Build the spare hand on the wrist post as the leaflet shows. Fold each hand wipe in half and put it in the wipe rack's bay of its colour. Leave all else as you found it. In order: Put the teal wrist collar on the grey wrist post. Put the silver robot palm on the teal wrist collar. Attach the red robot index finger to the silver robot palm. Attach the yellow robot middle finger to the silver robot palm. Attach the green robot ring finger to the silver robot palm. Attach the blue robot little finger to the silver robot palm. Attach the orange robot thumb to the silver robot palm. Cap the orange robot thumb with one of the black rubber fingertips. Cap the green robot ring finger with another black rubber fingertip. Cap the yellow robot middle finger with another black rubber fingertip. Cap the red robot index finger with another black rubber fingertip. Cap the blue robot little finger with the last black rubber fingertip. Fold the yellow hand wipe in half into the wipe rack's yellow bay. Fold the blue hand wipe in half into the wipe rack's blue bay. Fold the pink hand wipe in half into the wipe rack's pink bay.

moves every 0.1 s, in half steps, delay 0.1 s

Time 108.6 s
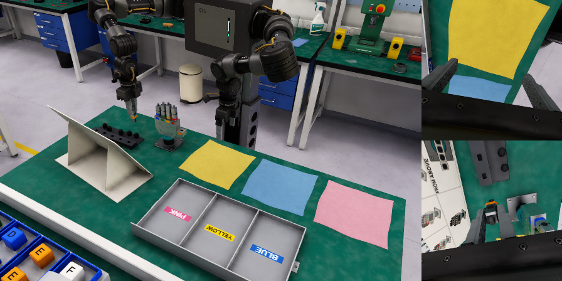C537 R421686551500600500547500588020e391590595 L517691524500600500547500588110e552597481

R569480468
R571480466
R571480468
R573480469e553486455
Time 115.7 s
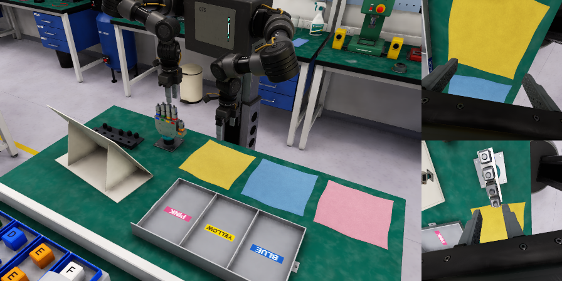C537 R456672556500600500546500589034e407579582 L517692524500600500547500588110e552597481

R416500527
R416500527500502502500
R414502525
R414506525
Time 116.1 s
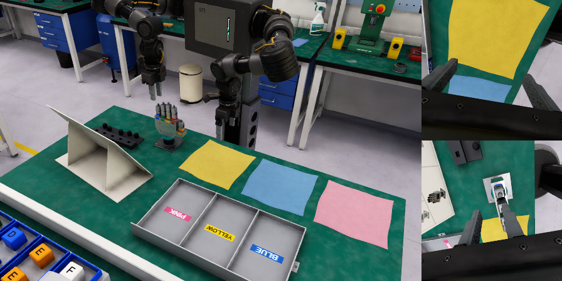C537 R438672561500600500547500588034e393579594 L517691524500600500547500588110e552597481

R416514523
R420528524e457516555
R433548522e466528543
R448564519e472544529
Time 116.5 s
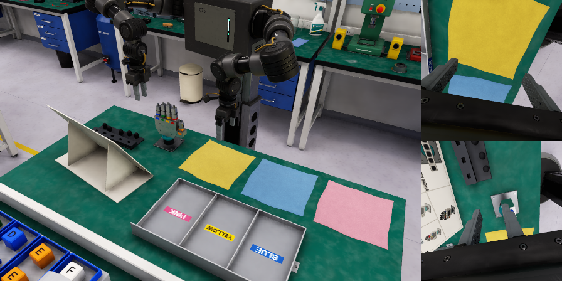C537 R422678566500600500547500588034e384583606 L517692524500600500547500588110e552597481

R463576514e478556518
R472582511500500500503e486558512
R476586510
R480586509
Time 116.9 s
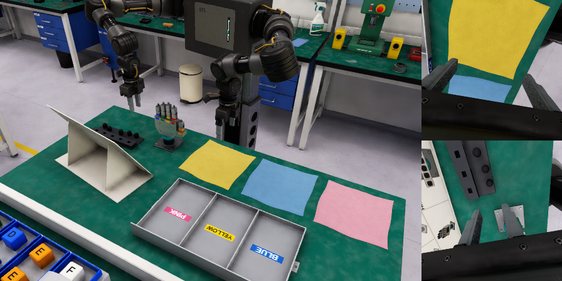C537 R415695569500600501547499588037e381595608 L517692524500600500547500588110e552597481

R486584508498500502496
R491586506
R493588503
R498586500e512558492
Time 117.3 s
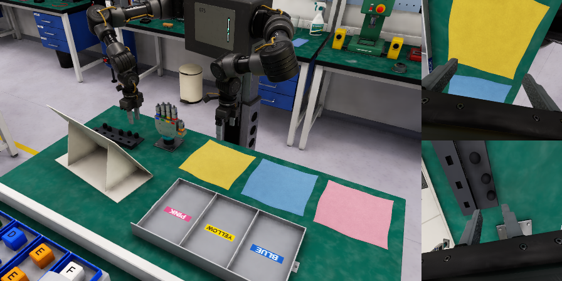C537 R412714570500600500547500588033e381609608 L517691524500600500547500588110e552597481

R500580500e514552490
R500568500
R500552502
R500536500
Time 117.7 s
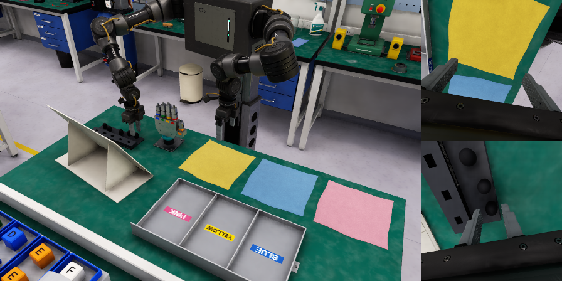C537 R412728570500600500547500588033e384619607 L517692523500600500547500588110e552597481

R500518500
hold
hold
hold
hold
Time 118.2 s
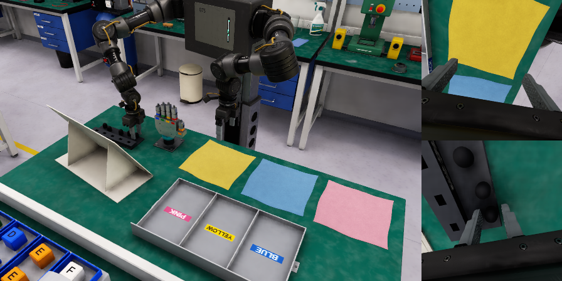C537 R412731570499600500547501588033e384621607 L517692524500600500547500588110e552597481

R500500500500500500493
hold
hold
hold
R500498500500500500493
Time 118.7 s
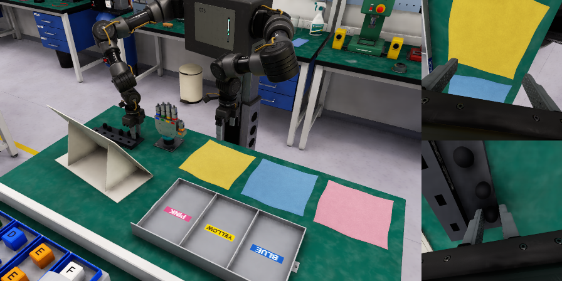C537 R412731570499600500547501588026e384621607 L517692524500600500547500588110e552597481

hold
R500500500500500500493
hold
R502500500500500500493
hold
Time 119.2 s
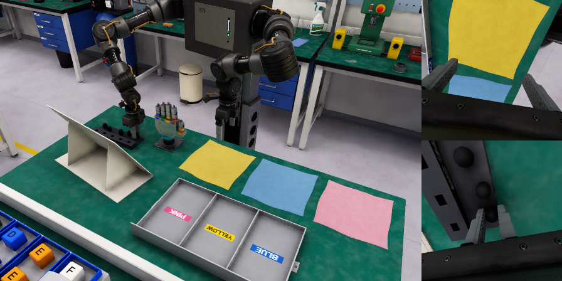C537 R412731570499600500547501588021e384621607 L517692524500600500547500588110e552597481

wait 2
R500488500
R498472500
R498454500
R502440500
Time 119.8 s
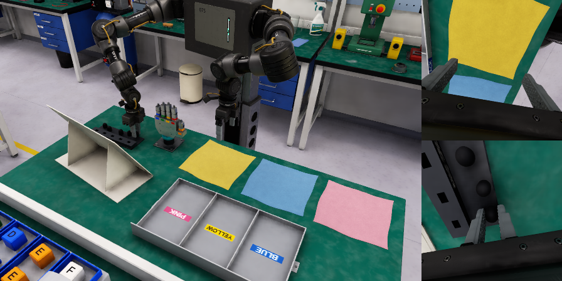C537 R412727570499600499547501588021e383617608 L517692523500600500547500588110e552597481

R502426500e489444502
R502418500e489436502
R500414500e491434504
R500412500
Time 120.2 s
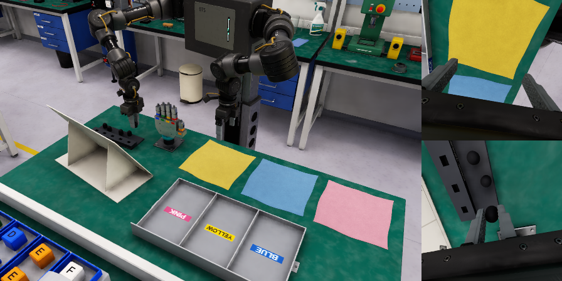C537 R412711570499600499547501588021e381605609 L517692524500600500547500588110e552597481

R498412500
R500414502
R500412500
R500412498
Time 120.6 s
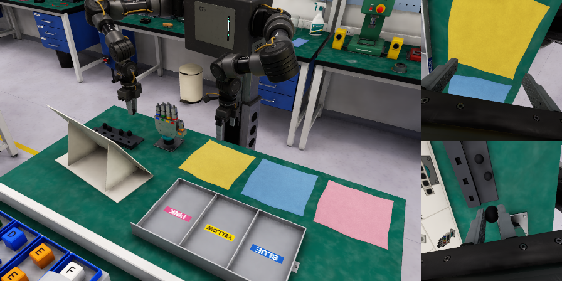C537 R412693570499600499547501588021e379592612 L517692524500600500547500588110e552597481

R502416498e504434509
R509418498
R528428491502500498500
R550444485
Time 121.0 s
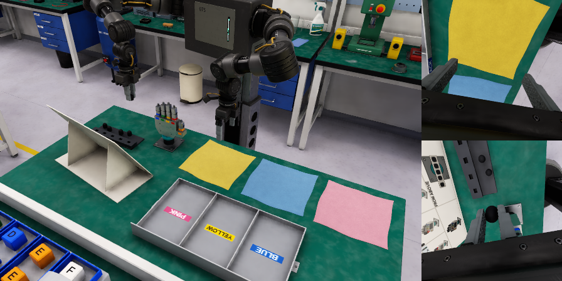C537 R413675569499600499547501588021e381579613 L517692524500600500547500588110e552597481

R567466478
R578484474
R582496472
R584498475e550494436
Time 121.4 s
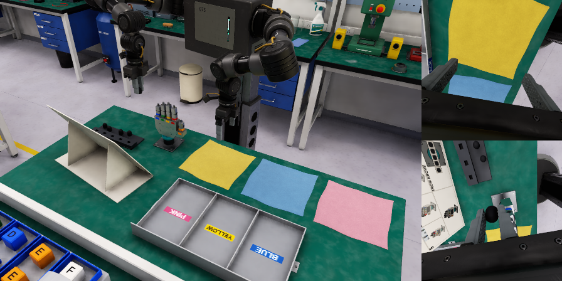C537 R428668565500600500547500588021e389576601 L517691524500600500547500588110e552597481

R582498474e554492439
R584498475
R584498473
R584498473
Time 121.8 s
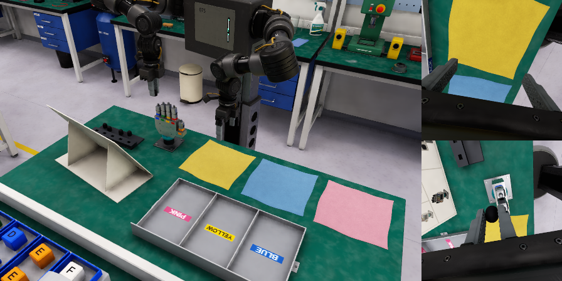C537 R445668559500600500547500588021e401575588 L517691524500600500547500588110e552597481

R582498472
R582502472
R573520477
R560542481
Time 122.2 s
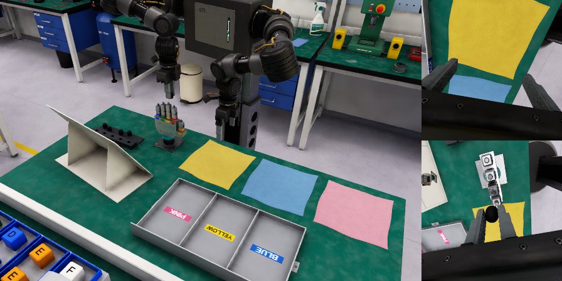C537 R463668553500600501547500588021e414577577 L517692523500600500547500588110e552597481

R535566488e534546468
R511578498
R498576502
R495568503
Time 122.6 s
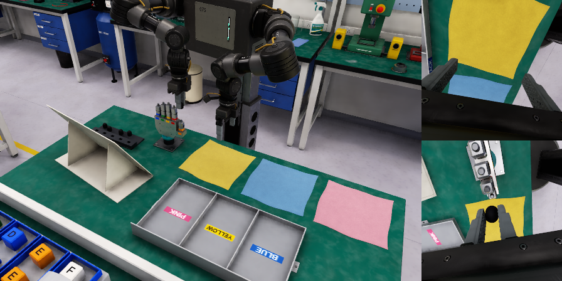C537 R469683552500600501547499588021e419588572 L517692523500600500547500588110e552597481

R497550504
R500534502
R500516500
hold
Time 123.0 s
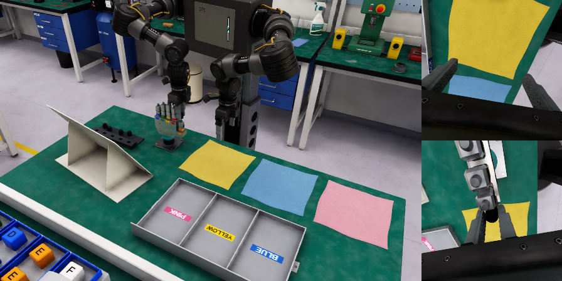C537 R469692552500600500547500588021e419595571 L517692524500600500547500588110e552597481

hold
hold
R500500502
R500502502
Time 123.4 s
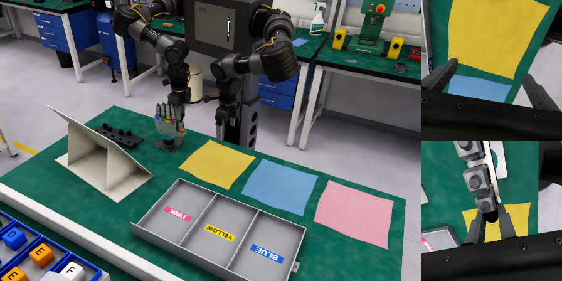C537 R469692552500600500547500588021e419595571 L517692524500600500547500588110e552597481

R500504502
R500504502
R500506502
R500506502
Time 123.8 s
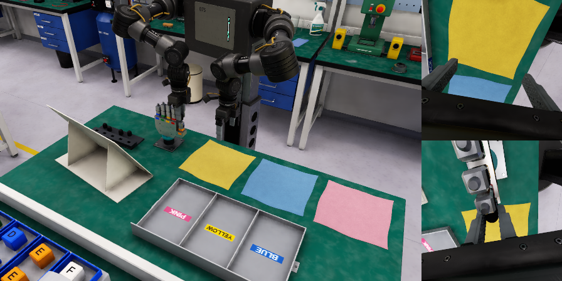C537 R469693552500600500547500588021e419596572 L517692523500600500547500588110e552597481

R500506500
R500506500
R500508500
R500508500
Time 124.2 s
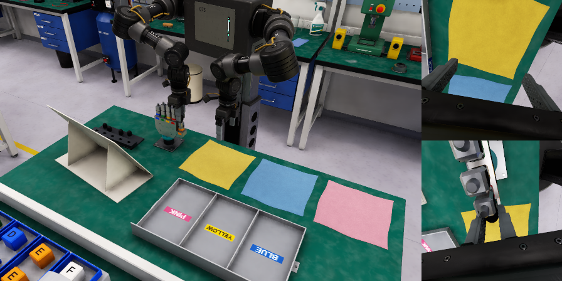C537 R469695552500600500547500588021e419597571 L517691524500600500547500588110e552597481

R500508502
R498508502
R498510502
R498512502
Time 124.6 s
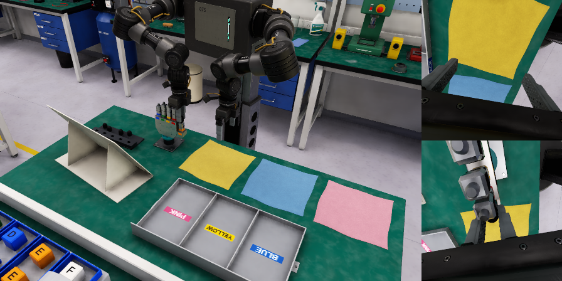C537 R469695552500600500547500588021e419598571 L517691524500600500547500588110e552597481

hold
R498498500500500500500
hold
hold
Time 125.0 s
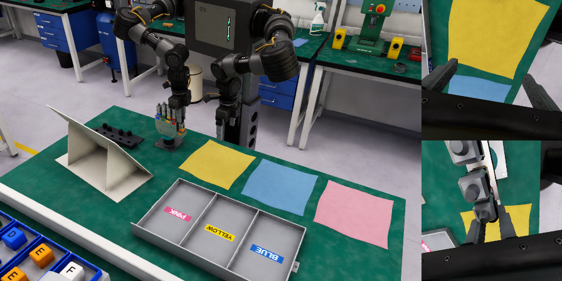C537 R469695552500600500547500588021e419598571 L517692524500600500547500588110e552597481

hold
hold
hold
R500504500
R500506500
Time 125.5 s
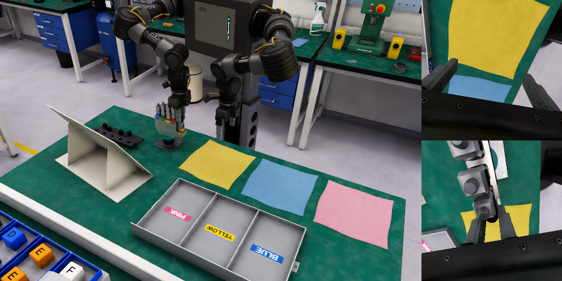C537 R469696552500600500547500588021e419598571 L517691524500600500547500588110e552597481

R500508502
R500508502
R500510502
R498512502
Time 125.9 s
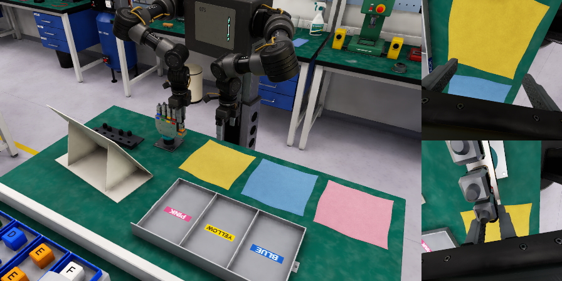C537 R469696552501600499547500588021e419598571 L517691524500600500547500588110e552597481

hold
hold
hold
hold
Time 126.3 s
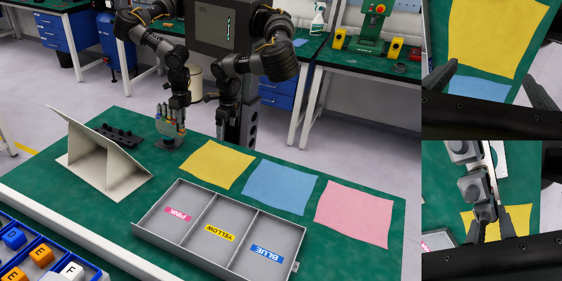C537 R469697552501600499547500588021e419599571 L517692524500600500547500588110e552597481

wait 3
R497500504
R497496504502500500514
R498496502500500500513
hold
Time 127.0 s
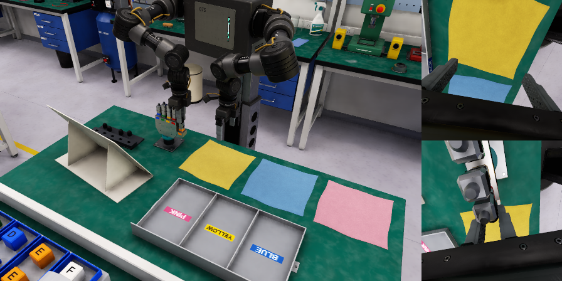C537 R469696552501600500547500588021e419598572 L517692523500600500547500588110e552597481

hold
hold
hold
R500486500
